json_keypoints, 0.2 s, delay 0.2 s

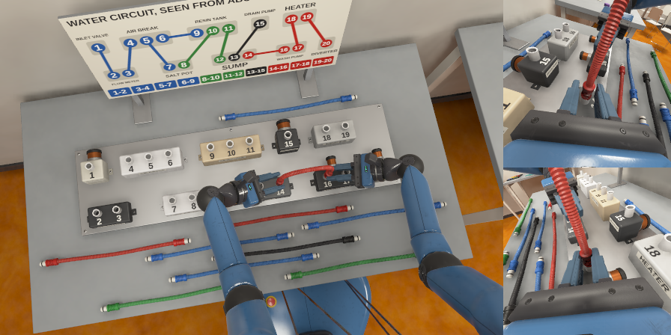R 481 -77 89, 15 89 -42, 99 -16 0, 20. L 482 89 92, 16 -89 -43, -98 -18 0, 30. Base. Camera 270 206 1361, 21 -4 -98, -16 -99 0
{"right": {"points": [463.7, -184.2, 140.3, 461.8, -73.7, 89.4, 501.2, -80.2, 89.5]}, "left": {"points": [463.0, 195.9, 143.6, 457.5, 84.8, 92.0, 506.8, 93.7, 91.8]}, "base": [0.0, 0.0, 0.000]}

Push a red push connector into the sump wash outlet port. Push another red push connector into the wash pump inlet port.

{"right": {"points": [463.1, -185.0, 141.8, 454.0, -73.4, 90.7, 508.3, -82.4, 90.9]}, "left": {"points": [461.9, 196.8, 143.4, 453.6, 85.2, 91.9, 508.3, 95.2, 91.6]}, "base": [-0.1, 0.1, 0.000]}
